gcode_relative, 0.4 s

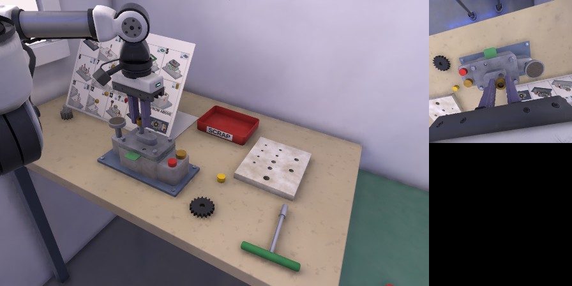R 591 82 141, -1 0 -100, 0 100 0, 21. Base. Camera 124 -335 517, 74 34 -58, 46 -88 7

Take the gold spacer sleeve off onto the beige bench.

G91 G1 X0.3 Y-0.1 Z9.6 A0.0 B0.0 C0.0 S0.0
